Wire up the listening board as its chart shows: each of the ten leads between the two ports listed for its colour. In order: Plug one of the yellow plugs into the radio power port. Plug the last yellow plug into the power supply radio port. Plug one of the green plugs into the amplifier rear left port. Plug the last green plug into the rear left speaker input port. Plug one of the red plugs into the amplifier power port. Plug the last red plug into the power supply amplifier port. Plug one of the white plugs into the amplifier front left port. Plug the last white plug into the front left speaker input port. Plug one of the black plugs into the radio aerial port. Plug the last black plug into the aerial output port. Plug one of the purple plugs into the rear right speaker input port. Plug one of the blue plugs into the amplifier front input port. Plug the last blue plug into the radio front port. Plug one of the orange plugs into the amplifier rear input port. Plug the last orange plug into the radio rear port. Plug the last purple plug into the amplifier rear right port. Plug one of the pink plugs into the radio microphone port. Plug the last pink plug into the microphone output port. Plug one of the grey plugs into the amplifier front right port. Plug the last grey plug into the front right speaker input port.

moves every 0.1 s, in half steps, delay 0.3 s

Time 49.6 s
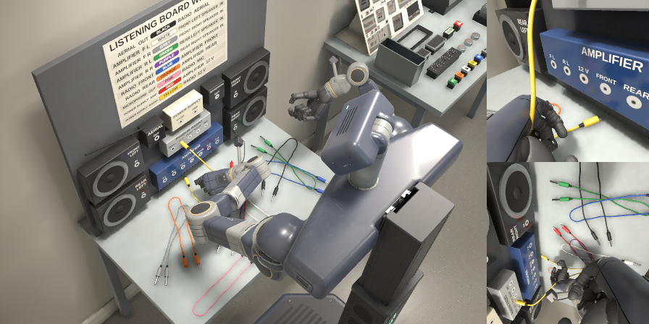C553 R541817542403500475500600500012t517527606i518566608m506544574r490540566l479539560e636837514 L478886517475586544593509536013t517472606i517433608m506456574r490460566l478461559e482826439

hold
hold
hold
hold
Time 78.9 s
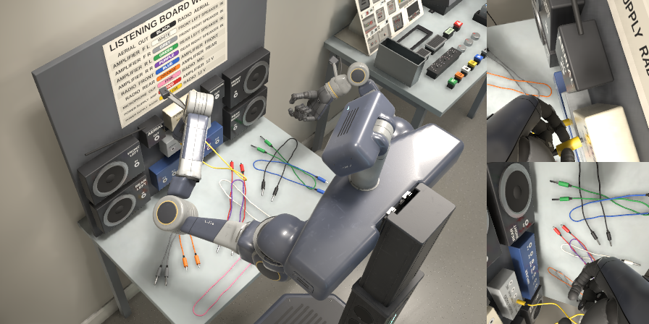C553 R541817541403500475500600500012t517527606i518566608m506544574r490540566l479539560e636837514 L462820523506561579548429551000t516463606i518441608m507455562r490457556l478458551e464803429

hold
hold
hold
hold
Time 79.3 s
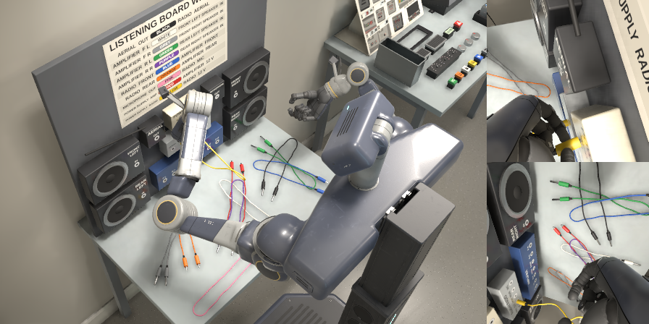C553 R541817542403500475500600500012t517527606i518566608m506544574r490540566l479539560e636837514 L462820523506561579548429551000t516463605i518441608m507455562r490457556l478458551e464803429

hold
hold
hold
L495496505
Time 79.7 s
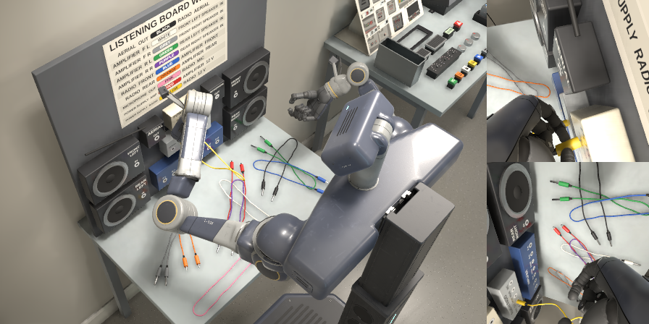C553 R541817541403500475500600500012t517527606i518566608m506544574r490540566l479539560e636837514 L462820523506561579548429551000t516463605i518441608m507455562r490457556l478458551e464803429

L491496505
L491492507t505485492i504518488
L491490507
L491488507
L489486505t503485491i504518488
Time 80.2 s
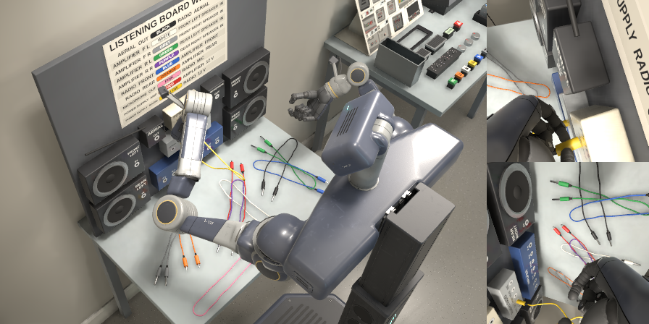C553 R541817541403500475500600500012t517527606i518566608m506544574r490540566l479539560e636837514 L461820523506561579548429551000t516463605i518441608m507455562r490457556l478458551e464803429

hold
L489490507
L493494509
L495498511
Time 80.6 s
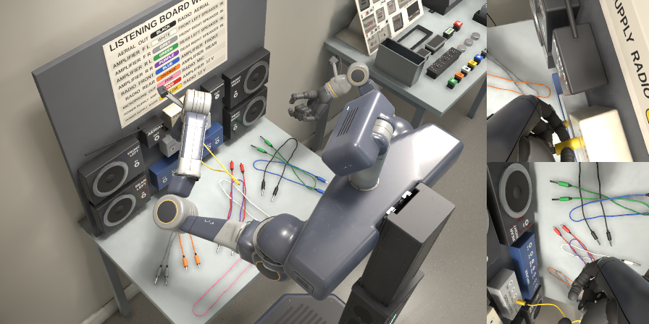C553 R541817541403500475500600500012t517527606i518566608m506544574r490540566l479539560e636837514 L461820524506562579548429552000t516462606i518440609m507455562r490457556l478458551e464803430

hold
L493498511
L491496509
L491494509
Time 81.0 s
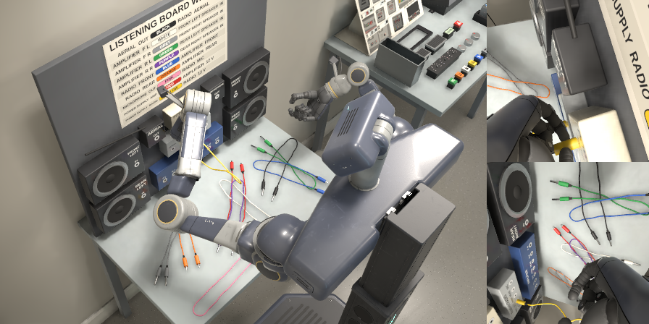C553 R541817541403500475500600500012t517527606i518566608m506544574r490540566l479539560e636837514 L461820524506561579548429552000t515462605i518440609m507455562r490457556l478458551e464803430

hold
L489494509500500502500
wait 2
L495496505
L498496500
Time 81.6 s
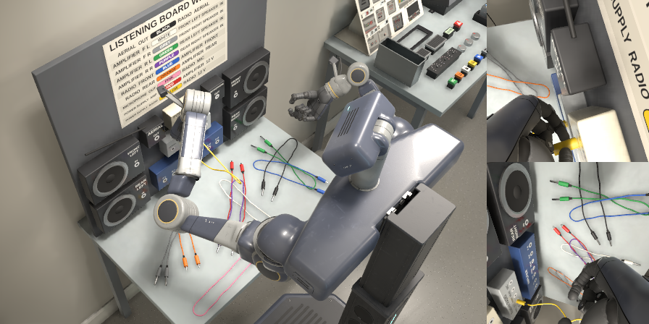C553 R541817541403500475500600500012t517527606i518566608m506544574r490540566l479539560e636837514 L461820524506562578548429552000t514462605i518440609m507455562r490457556l478458551e464803430

L503498496
L507500491
hold
Lt503487492i503516490
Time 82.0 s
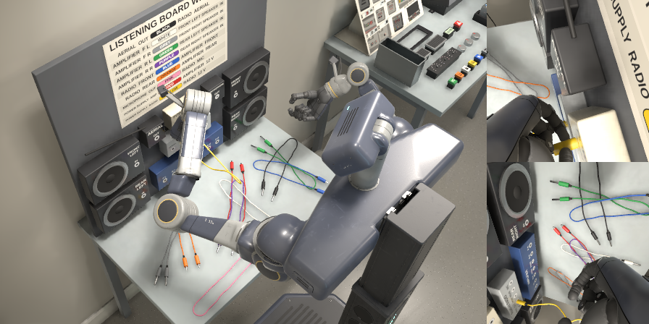C553 R541817542403500475500600500012t517527606i518566608m506544574r490540566l479539560e636837514 L461820524506562579548429552000t515462605i518440609m507455562r490457556l478458551e464803430

Lt503486491i504517489
Lt502485490i503518488
R502502498502500498500 Lt502488493i502514492
R498520504511500489500 Lt501496498i501505498
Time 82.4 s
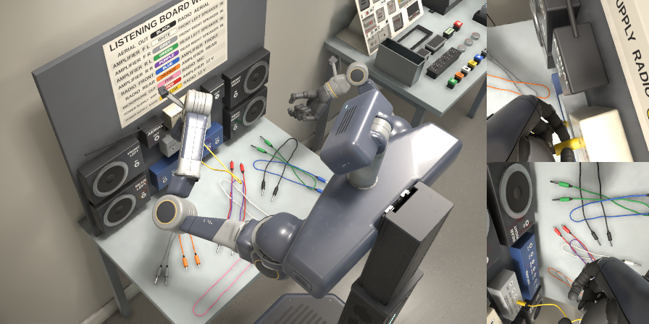C553 R540817542403500475500600500012t517527606i518566608m506544574r490540566l479539560e636837514 L461820524506561579548429552000t517463605i519441609m507455562r490457556l478458551e464803430

R495540511520500480500 Lt500501500i500499500
R491550513525502475500 Lt500502501i500498500
R492552515527502473500 L501496494t500504500i500496500
R494550517525502473500 L502490484t500504500i500496500
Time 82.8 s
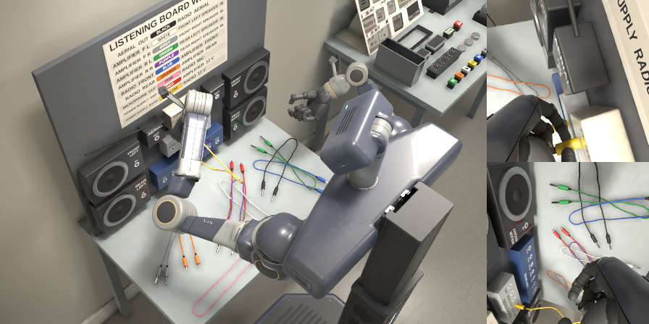C553 R540821543403507475506600505012t517527606i518566608m506544574r490540566l479539560e636836515 L461820523506561579548429552000t517463606i519441609m507455562r490457556l478458551e464803429

R494550517525502473500e500482520 L502484469502500498500t500506500i499494499m500501505r500502504l500502504
R492552515525502473500e499480522 L500486452505500491500t500505500m500501506r500501504l500501503
R491550513525502473500 L498492436510500485500i498498499m500500506r500502506l501502506e481526442
R493550513525502473500 L489506425515500478500m500500506r500500504l500500503
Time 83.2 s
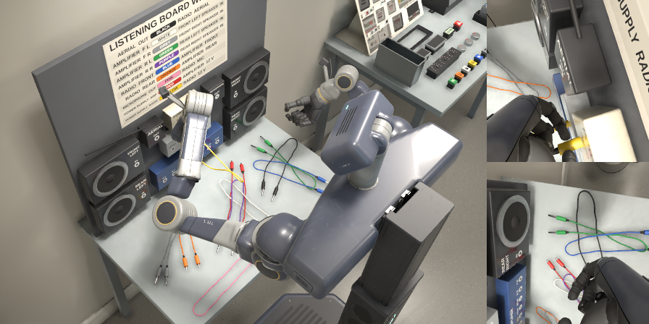C553 R539832546406527479523595522012t517527606i518566608m506544574r490540566l479539560e636834517 L462819522506561579549429551006t517467606i519437609m507455562r490457556l478458551e464803429

R493550513525502473500 L483524422519502472500m500500505r500500503l500500503
R492552515525502473500 L479536424520502467500m499501504r500500502l500500502
R492552515525502473500 L477542428520500467500r500500502
R494552515525502473500e475486525 L478546432520500467500m500500501r500500502
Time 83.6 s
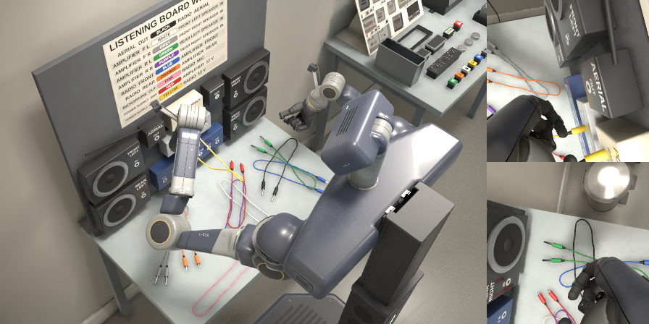C553 R537844551414549487541583538012t517527606i518566608m506544574r490540566l479539560e635831521 L461818510512554583541421546012t517472606i517433608m507456570r490459562l478460556e460810416

R494552515525502473500 L478548434520502467500l501500501
R494552517525502473500 L476550436520502467500r500501501e551564436
R494552517525502473500 L475552439520500469500r500501501e554556445
R494550515525502473500 L475554439520500469500e555552457
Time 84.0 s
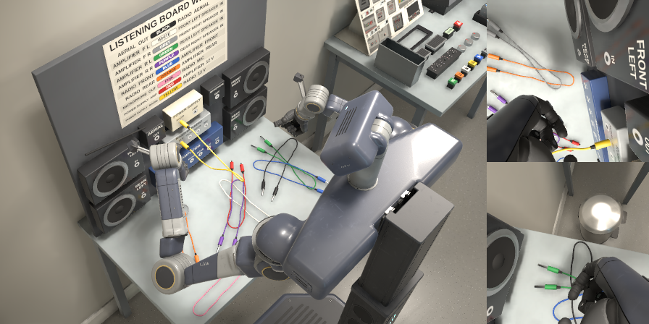C553 R536857555426567498556564552012t517527606i518566608m506544574r490540566l479539560e631829525 L457826494523536590520407532012t517472606i517433608m506457574r490459565l478460558e466828398

R494552515525502473500 L476554436520500467500
R494552515525502475500 L476552436520502467500
R495554513525502475500e449502512 L476552438520502469500
R495556513523502477500e451504510 L476552438520500469500
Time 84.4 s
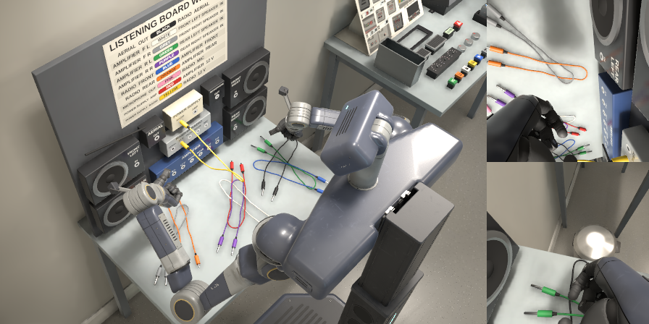C553 R535869559441579513568540561012t517527606i518566608m506544574r490540566l479539560e623827530 L452837481530515594496401516012t517472606i517433608m506457574r490460566l479460559e478842386

R495554511518500482500e459520495 L476554438520500467500
R498534504509500489500e476526485 L477552440520502467500
Re492520487 L479546444519502472500
L488528465510500485500
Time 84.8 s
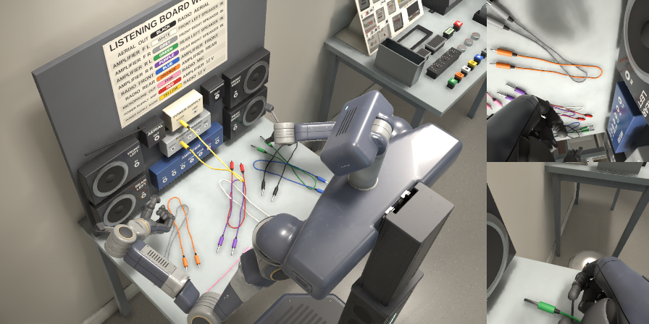C553 R534881563457585529574515566012t517527606i518566608m506544574r490540566l479539560e613828532 L446847467531492595473404500012t517472606i517433608m506457574r490460566l479460559e488849382

L497508488503500496500
R502500500
hold
hold
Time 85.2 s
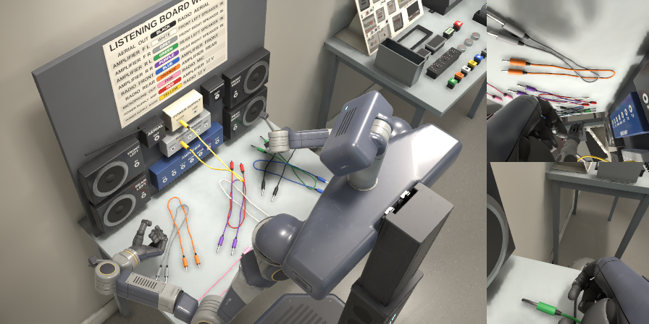C553 R534886564461586533574509566012t517527606i518566608m506544574r490540566l479539560e610832530 L442856456528473592454412488012t517472606i517433608m506457574r490460566l479460559e489850380

hold
L502500500
R500498500
hold
hold
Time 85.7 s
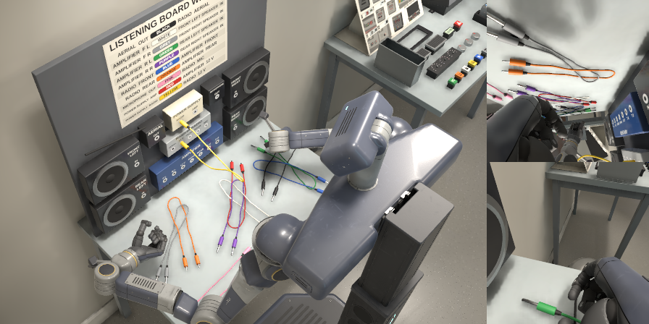C553 R534886564461586532574509566012t517527606i518566608m506544574r490540566l479539560e610832530 L442857456528473592454412488012t517472606i517433608m506457574r490460566l479460559e489849380

hold
R496518519 L502498500
R492538533502500500500
R492542531
R495536523
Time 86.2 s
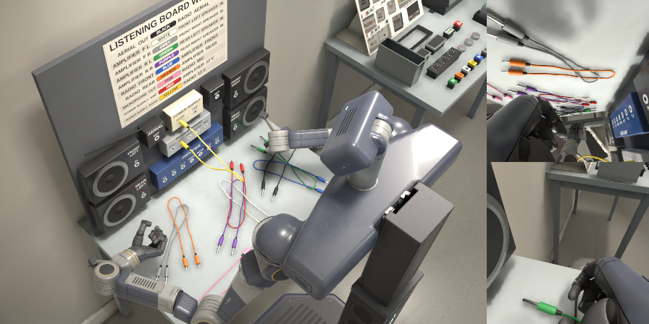C553 R534886564461586532574509566012t517527606i518566608m506544574r490540566l479539560e610832530 L442857456528473592454412489012t517472606i517433608m506457574r490460566l479460559e489849381

R498530514
R500524504e492502499
R500518500e494500499
R500514500e496502498
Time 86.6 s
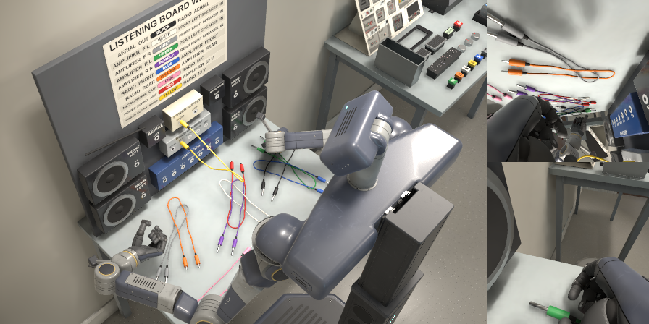C553 R532895571461586533574508566012t517527606i518566608m506544574r490540566l479539560e606835529 L442857457528473592454412489012t517472606i517433608m506457574r490460566l479460559e489849381

Re498502498 L502500500
hold
R502502500
Rt500501500
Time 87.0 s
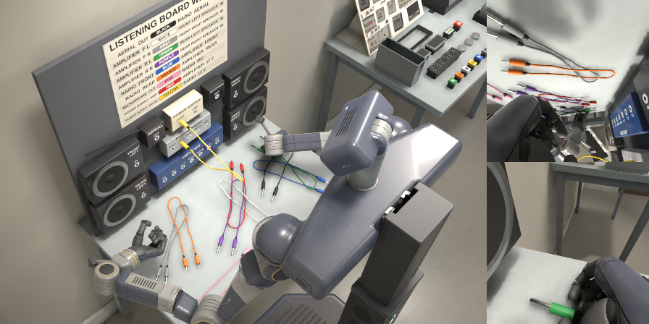C553 R531899572461586533574508566013t517527606i518566608m506544574r490540566l479539560e605835528 L442857457528473592454412488012t517472606i517433608m506457574r490460566l479460559e489849381

hold
hold
hold
Rt499500500
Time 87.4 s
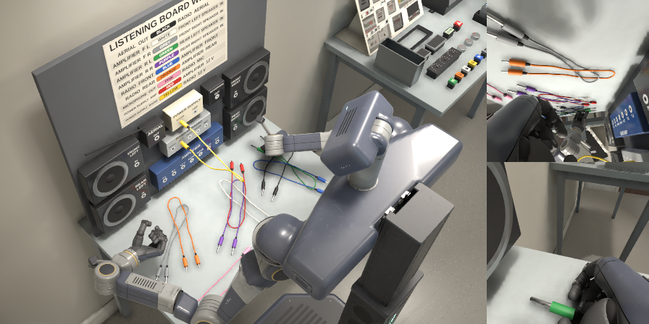C553 R531899572461586533574509566012t518527606i518566608m506544574r490540566l479539560e605835528 L442857457528473592454412488012t517472606i517433608m506457574r490460566l479460559e489849381

hold
hold
R502504500t499505500i500495500
R502508500
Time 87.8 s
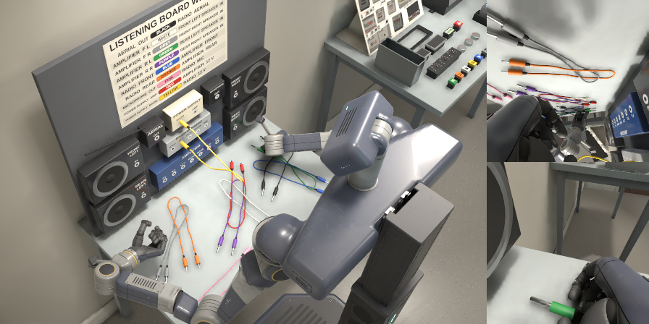C553 R531899572461586533574509566012t518528606i518566608m506544574r490540566l479539560e606835528 L442857457528473592454412488012t517472606i517433608m506457574r490460566l479460559e489849381

Ri501495500
Rt499502500i501495500
Ri501495500
Rt498501500i500495500
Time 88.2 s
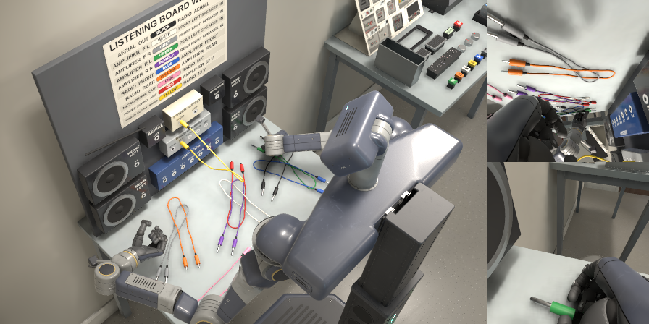C553 R531899572460586533574509566007t519531606i518563608m506543574r490540566l479539560e606835528 L442857457528473592454412488012t517472606i517433608m506457574r490460566l479460559e489849381

Ri500495500
Rt499505498i501494497m500500499r500500499l500500499
Rt501513494i503488493m500500497r500500497l501500497
Rt502519489i504483488m500500497
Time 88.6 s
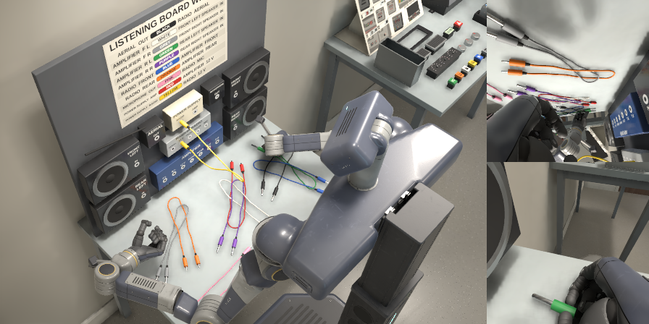C553 R531900572461586533574509566002t519534606i518557608m506543574r490540566l479539560e605835528 L442857457528473592454412489012t517472606i517433608m506457574r490460566l479460559e489849381

Rm500500497r500500497l501501497
Rm500500497r500500497l501501497
Rm500500497r500500497
Rm500500497r500500497l500500498
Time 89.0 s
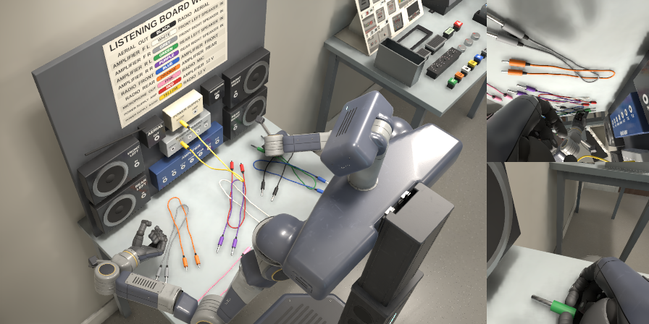C553 R531900572461586533574508566001t518534606i518556608m506544571r490540564l479539557e605835528 L442857457528473592454412488012t517472606i517433608m506457574r490460566l479460559e489849381

hold
R503502496m500500497r500501497l500500498
R512496486
R521488473m500500497r500501498l500501498
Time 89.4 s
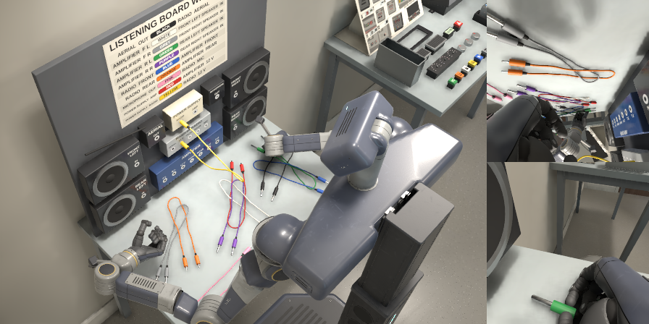C553 R531900572461586533574508566001t518534606i518556608m506544568r490540561l479540554e605835528 L442857457528473592454412488012t517472606i517433608m506457574r490460566l479460559e489849381

R521476457500500502500t501517491i503484490m500501498r500501498e532518480
R513468440498498504500t501513493i503488493m500501498e529524472
R493466422495498505500t501510495i502490494r500501498l500501499e510520479
R473468411495498507500t501512494i503489493m500501499r499501499e487528473
